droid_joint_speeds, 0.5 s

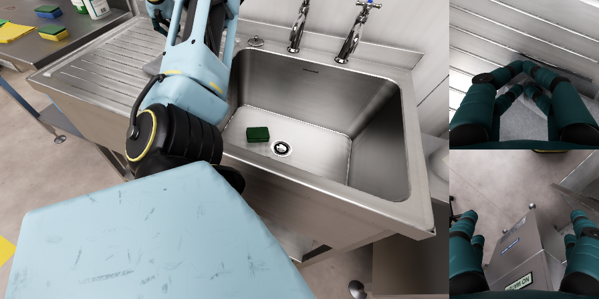R joints 145 54 -126 110 -59 91 136, 418 -241 1033, 0 0 -100, 0 100 0, 112, tips 19 -66 131, 19 66 131, -19 66 131, -19 -66 131. L joints 132 45 83 68 78 60 -144, 159 840 990, 21 45 -87, 91 -41 0, 0, tips 19 3 132, 19 -7 133, -19 -8 133, -19 8 133. Torso joints 610. Camera 77 71 1302, 20 56 -80, 94 -34 0

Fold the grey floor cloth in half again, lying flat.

[0.00, 0.00, 0.00, 0.00, 0.00, 0.00, 0.00, 0.00, 0.000, 0.000, 0.000, 0.000, 0.000, 0.000, 0.000, 0.000, 0.000, 0.000, 0.000, 0.000, -0.02, 0.07, 0.02, -0.08, 0.00, -0.03, 0.04, 1.00, 0.000, 0.000, 0.000, 0.000, 0.000, 0.000, 0.000, 0.000, 0.000, 0.000, 0.000, 0.000, 0.000]
